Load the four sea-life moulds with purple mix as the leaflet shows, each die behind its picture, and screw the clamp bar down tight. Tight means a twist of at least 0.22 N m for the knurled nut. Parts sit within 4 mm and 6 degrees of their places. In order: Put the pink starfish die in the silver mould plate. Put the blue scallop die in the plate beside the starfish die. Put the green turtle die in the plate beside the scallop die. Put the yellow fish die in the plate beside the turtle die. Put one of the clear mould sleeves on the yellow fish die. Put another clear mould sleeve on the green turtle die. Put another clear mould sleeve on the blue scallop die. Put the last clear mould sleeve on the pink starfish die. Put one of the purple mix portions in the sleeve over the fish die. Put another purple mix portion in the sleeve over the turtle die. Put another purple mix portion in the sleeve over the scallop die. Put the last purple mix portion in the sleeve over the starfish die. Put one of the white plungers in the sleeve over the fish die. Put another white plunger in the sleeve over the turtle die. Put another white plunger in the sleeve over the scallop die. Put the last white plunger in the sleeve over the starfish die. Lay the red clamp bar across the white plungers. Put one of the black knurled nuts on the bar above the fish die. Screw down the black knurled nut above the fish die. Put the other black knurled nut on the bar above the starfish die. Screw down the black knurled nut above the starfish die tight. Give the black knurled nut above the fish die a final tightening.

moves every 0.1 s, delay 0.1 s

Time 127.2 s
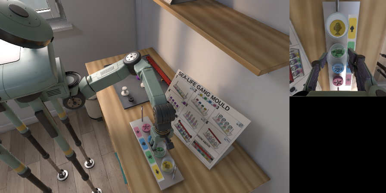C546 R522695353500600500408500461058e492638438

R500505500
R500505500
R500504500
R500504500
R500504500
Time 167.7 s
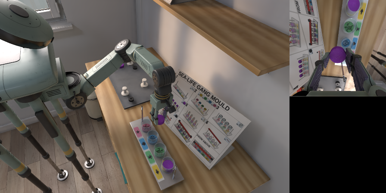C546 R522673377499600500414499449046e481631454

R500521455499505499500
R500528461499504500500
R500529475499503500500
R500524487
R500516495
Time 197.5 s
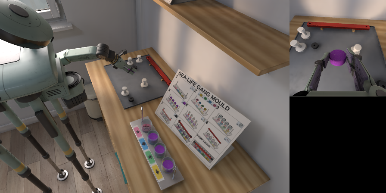C546 R480688493560573533548500412047e359671486

R501534500
R500530499
R499523499
R500513499
R500507499
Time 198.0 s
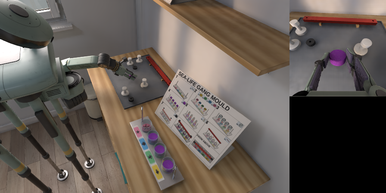C546 R481702494562571534548501412047e356682483

hold
hold
hold
R500501501
R500502501
R500504500
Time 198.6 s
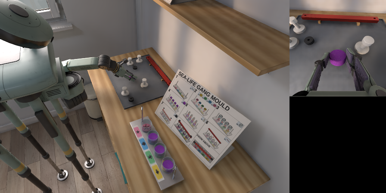C546 R481704494562571534548500412047e356683483

R500504500
R500504500
hold
R500502500
hold
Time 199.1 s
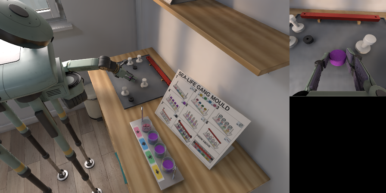C546 R481706494562571534548500412047e356684483

hold
hold
R500500500500500500517
hold
hold
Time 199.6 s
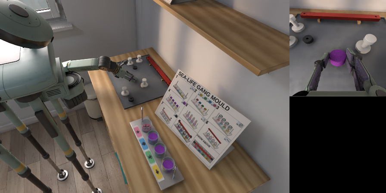C546 R481706494562571534548501412051e356685483

hold
hold
hold
R500497500
R500493499
R500485500
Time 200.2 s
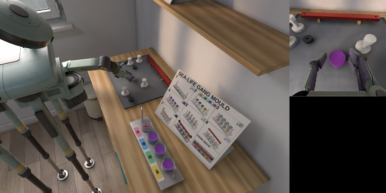C546 R481706494562571534548500412065e356684483

R500476500
R500474501498500503500
R501480501495500508500
R502486501493500512500
R502489501492500515500
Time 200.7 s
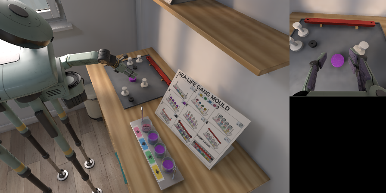C546 R481695494558575532548500412065e359675487

R501490501492500516500
R502490501492500516500
R502490501491500515500
R502490501491500515500
R502490501492500516500
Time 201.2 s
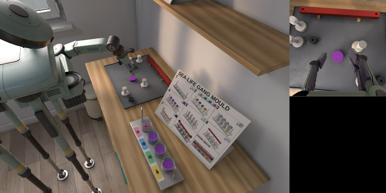C546 R482690494535592519548500412065e374657494

R502491500492500516500
R502491500492500516500
R502492501492500514500
R501494501494500512500
R501496501496500508500
